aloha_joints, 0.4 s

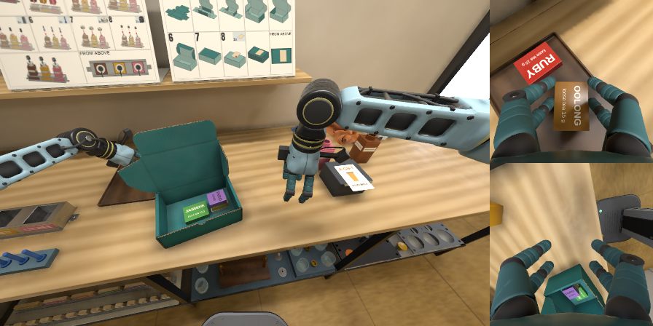R joints 116 42 -100 113 111 -90 -103, 408 -127 158, -1 -1 -100, -99 14 1, 57, tips 19 -36 131, 19 36 131, -19 36 131, -19 -36 131. L joints 100 66 -113 75 -65 45 -120, 622 401 50, 51 -28 -81, -49 -87 0, 45, tips 19 31 131, 19 -30 131, -19 -33 132, -19 34 132. Torso joints 571. Base. Head 0 43. Camera 138 1 496, 73 0 -68, 0 -100 0
[1.748, 1.144, -1.977, 1.307, -1.127, 0.782, -2.103, 0.40, 0.019, 0.031, 0.131, 0.019, -0.030, 0.131, -0.019, -0.033, 0.132, -0.019, 0.034, 0.132, 2.023, 0.741, -1.746, 1.971, 1.929, -1.575, -1.799, 0.51, 0.019, -0.036, 0.131, 0.019, 0.036, 0.131, -0.019, 0.036, 0.131, -0.019, -0.036, 0.131, 0.571, 0.000, 0.000, 0.000, -0.002, 0.750]

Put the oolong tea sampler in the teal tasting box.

[1.987, 1.361, -1.853, 1.463, -1.176, 1.167, -2.142, 0.40, 0.019, 0.031, 0.131, 0.019, -0.030, 0.131, -0.019, -0.024, 0.131, -0.019, 0.025, 0.131, 2.023, 0.741, -1.746, 1.971, 1.929, -1.575, -1.799, 0.51, 0.019, -0.037, 0.131, 0.019, 0.037, 0.131, -0.019, 0.036, 0.131, -0.019, -0.036, 0.131, 0.571, 0.000, 0.000, 0.000, -0.003, 0.750]
